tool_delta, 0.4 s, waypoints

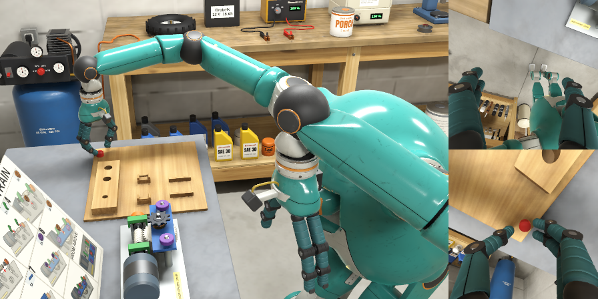R -363 702 1207, 0 100 0, -71 0 -70, 30, tips 0 -24 146, 12 23 146, -12 23 147. L 98 513 565, 0 100 0, -41 0 91, 126, tips 0 75 145, 12 -74 147, -12 -74 147. Base. Camera 742, 0 51 86, 100 1 0

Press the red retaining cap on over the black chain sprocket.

R499499513499500500501t500501500i500499500m500499500 L500500501 B500500500
